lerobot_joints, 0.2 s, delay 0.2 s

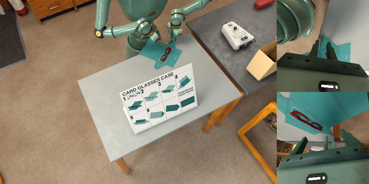R joints 16 28 -47 128 59 -89 -7, 327 -26 76, 20 54 -81, -97 3 -22, 110. L joints 45 30 -77 119 81 -113 32, 317 82 35, 1 -6 -100, 100 7 1, 26. Torso joints 324. Base. Camera 1178 -553 1201, -45 17 -88, 45 89 -6
{"right_j1.pos": 15.7, "right_j2.pos": 28.4, "right_j3.pos": -47.5, "right_j4.pos": 127.8, "right_j5.pos": 59.3, "right_j6.pos": -88.8, "right_j7.pos": -7.1, "right_grip.pos": 100, "left_j1.pos": 45.5, "left_j2.pos": 30.4, "left_j3.pos": -77.1, "left_j4.pos": 118.6, "left_j5.pos": 81.0, "left_j6.pos": -113.2, "left_j7.pos": 31.6, "left_grip.pos": 23, "t1.pos": 323.7, "forward.pos": 0.0, "left.pos": 0.0, "turn_left.pos": 0.0}

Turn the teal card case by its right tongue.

{"right_j1.pos": 11.6, "right_j2.pos": 33.3, "right_j3.pos": -48.0, "right_j4.pos": 139.4, "right_j5.pos": 48.3, "right_j6.pos": -98.6, "right_j7.pos": 2.0, "right_grip.pos": 100, "left_j1.pos": 46.0, "left_j2.pos": 28.3, "left_j3.pos": -79.7, "left_j4.pos": 117.1, "left_j5.pos": 81.9, "left_j6.pos": -117.0, "left_j7.pos": 35.6, "left_grip.pos": 23, "t1.pos": 323.7, "forward.pos": 0.0, "left.pos": 0.0, "turn_left.pos": 0.0}
